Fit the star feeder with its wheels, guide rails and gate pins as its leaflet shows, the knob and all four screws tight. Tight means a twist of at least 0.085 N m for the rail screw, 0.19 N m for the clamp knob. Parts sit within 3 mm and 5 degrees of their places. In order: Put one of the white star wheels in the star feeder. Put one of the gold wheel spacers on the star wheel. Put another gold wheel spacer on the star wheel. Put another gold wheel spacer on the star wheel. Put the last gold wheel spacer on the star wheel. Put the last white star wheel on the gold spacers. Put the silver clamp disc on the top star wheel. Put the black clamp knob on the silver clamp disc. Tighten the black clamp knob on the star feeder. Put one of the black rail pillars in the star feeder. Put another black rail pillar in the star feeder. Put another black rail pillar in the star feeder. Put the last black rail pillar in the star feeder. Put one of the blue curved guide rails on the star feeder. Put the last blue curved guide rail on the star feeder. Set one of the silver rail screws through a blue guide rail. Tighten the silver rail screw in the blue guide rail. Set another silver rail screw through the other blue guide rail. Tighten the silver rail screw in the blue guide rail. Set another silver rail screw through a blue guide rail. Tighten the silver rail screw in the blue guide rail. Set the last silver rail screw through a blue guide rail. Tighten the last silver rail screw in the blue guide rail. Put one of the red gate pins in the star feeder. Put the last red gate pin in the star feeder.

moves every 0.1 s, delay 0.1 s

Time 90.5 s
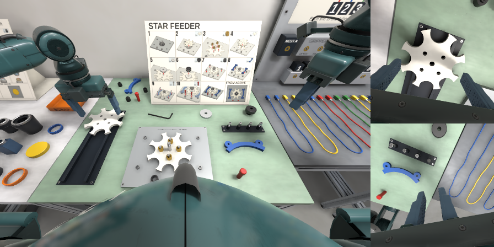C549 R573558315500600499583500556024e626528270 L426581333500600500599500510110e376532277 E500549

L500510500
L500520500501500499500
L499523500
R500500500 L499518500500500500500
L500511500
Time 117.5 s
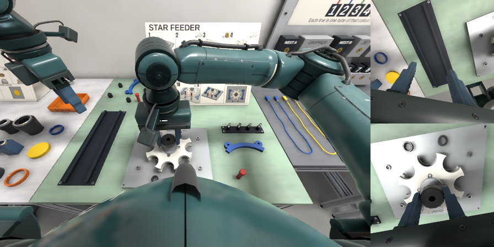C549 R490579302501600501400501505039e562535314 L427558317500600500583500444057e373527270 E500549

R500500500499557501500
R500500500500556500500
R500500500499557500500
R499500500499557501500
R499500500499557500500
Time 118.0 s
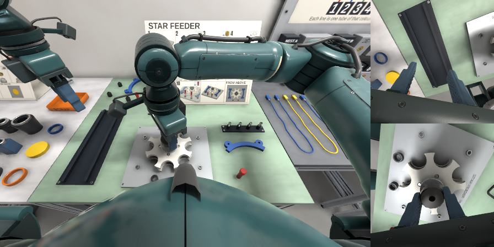C549 R490578302501600500459500591039e562531313 L427556317500600500583500444057e373527270 E500549

R499500501499557500500e500491499
R499500501499557501500
R499500501498557501500
R499500501498557501500
R499500501499557501500
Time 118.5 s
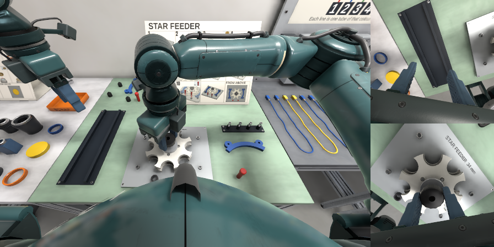C549 R490578302501600501561499579039e563527313 L427557317500600500583500444057e373527271 E500549

R499500501499557501500
R500500501499557501500e503493499
R500500501499557501500
R500500502499558501500
R500500502499558501500e503491498
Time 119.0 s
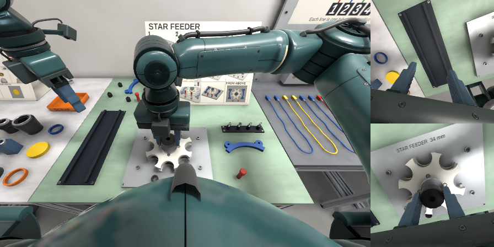C549 R490579302501600500598499483039e563524312 L427557317500600500583500444057e373527270 E500549

R500500501500553501510
R500500501500533500509
R501500501500511500500
hold
R500500500501496500500
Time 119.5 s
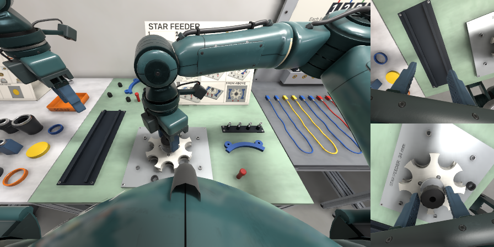C549 R490579302501600500561499421048e563521312 L427557317500600499583500444057e373527270 E500549

R499500500501476500500
R500500500500454500500
R500500500500445500500e500506501
R500500500501443500500
R500500500501443500500
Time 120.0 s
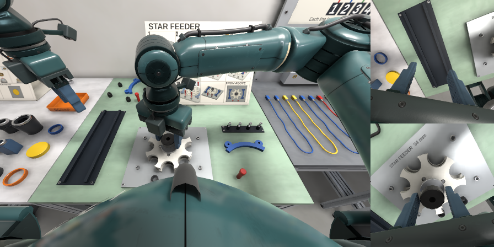C549 R489579302500600500594500467048e563523312 L427557317500600500583500444057e373527270 E500549

R500500500501442500500
R500500500501443500500
R500500500501443500500e500506501
R500500500501444500500
R500501500501444500500
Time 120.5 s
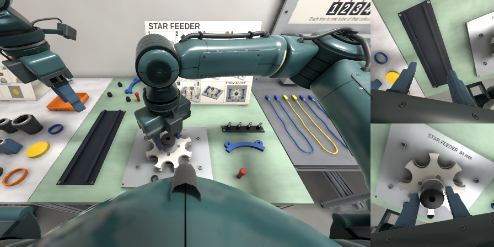C549 R489579302500600500572500569048e563528313 L427557317500600500583500444057e373527270 E500549

R500501500501443499500
R500500500501443499500e498502500
R500500500501443500500
R500499501501443500500
R500500500501444500500
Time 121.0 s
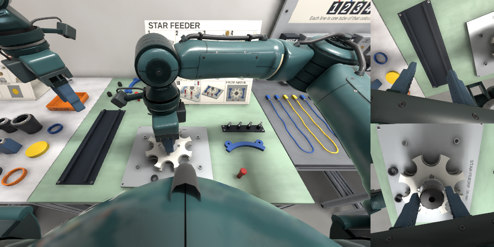C549 R489578302500600500472500596048e563530313 L427556317500600500583500444057e374527270 E500549

R500500500501444500500
R500500500501443500500e498502500
R500500500501443500500
R500500500501442500500
R500500500501443500500
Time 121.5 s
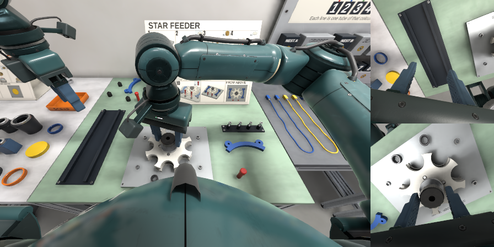C549 R489578302500600500402500520048e562533313 L427556317500600500583500444057e374527271 E500549

R500500500501443500500
R500500500501443500500e499500500
R500500500501443500500
R500500500501446500482
R500501500501467500500
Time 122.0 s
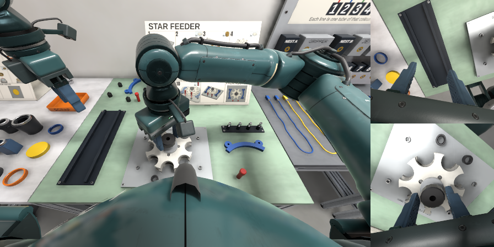C549 R489579302500600500437500422048e562536314 L427557317500600500583500444057e373527270 E500549

R500500500
R501500501500499500500
hold
hold
R501500501500525500500
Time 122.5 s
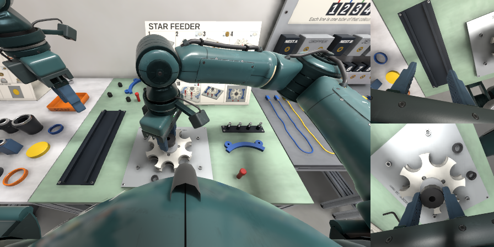C549 R489579302500600500463500407038e562536314 L427557317500600500583500444057e373527270 E500549

R501500501499549500500
R501500501499557500500
R501500501499558500500e502495500
R500500500498558500500
R500500500498558500500
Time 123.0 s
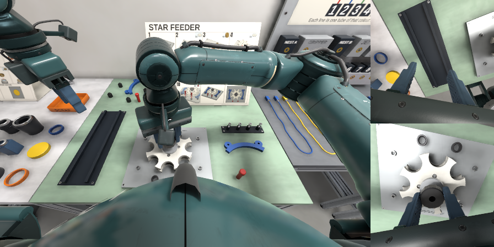C549 R490580302501600501404501471038e562536314 L427558317500600500583500444057e373528270 E500549

R500500500499559501500e501494499
R500500500499557501500
R500500500499557501500
R500500500499557501500
R500500501499556500500
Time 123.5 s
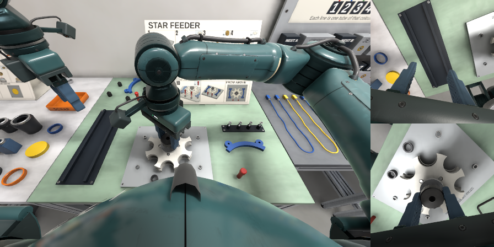C549 R490578302501600500431500572038e562532313 L427556317500600500583500444057e373527271 E500549

R500500501499558500500
R500500501499558500500e500491499
R500500501499556500500
R500500501499557500500
R500500501499557501500
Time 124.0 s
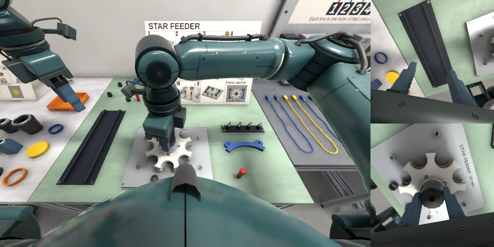C549 R490579302501600501533499595038e563529313 L427557317500600500583500444057e373527271 E500549

R499500501498557501500
R500500501498557501500
R500500501499558501500e502493499
R500500501499558501500
R500500501499557501500
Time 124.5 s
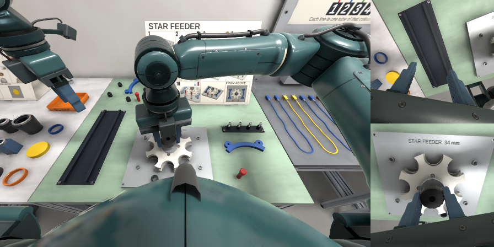C549 R490579302501600501599499515038e563526313 L427557317500600500583500444057e373527270 E500549

R500500501499557501500e502491498
R500501501499558501500
R500501501499553501510
R500501501500533501500
hold
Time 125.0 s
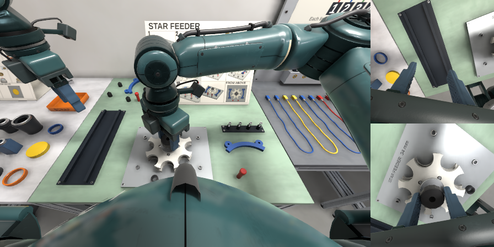C549 R489579302501600500564499424046e563522312 L427557317500600500583500444057e373527270 E500549

R500499500500502500500
R500499500500496500500
R500500500500475500500
R500500500500454500500e500505501
R500500500501445500500
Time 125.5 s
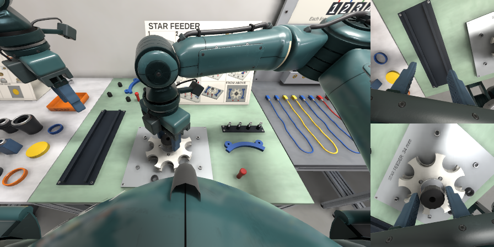C549 R489579302500600500580500440048e563522312 L427557317500600500583500444057e373527270 E500549

R500500500501444500500
R500500500501444500500
R500500500501443500500
R500500500501443500500e500505501
R500500500501443500500
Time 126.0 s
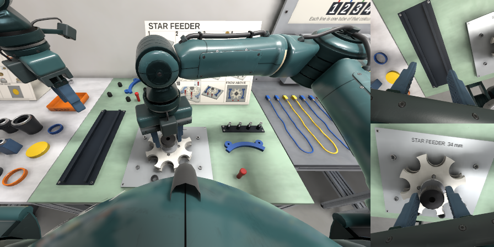C549 R490579302500600500591500542048e563527313 L427557317500600500583500444057e373527270 E500549

R500500500501443500500
R500501500501443499500
R500500500501443499500
R500500500501442500500e499502500
R500500500501442500500
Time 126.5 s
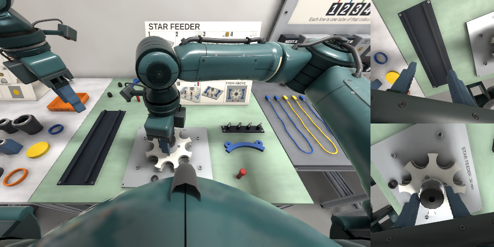C549 R489579302500600500505500600048e563531313 L427557317500600500583500444057e373527270 E500549

R500500500501443500500
R500500500501444500500
R500500500501444500500
R500500500501443500500
R500500500501443500500
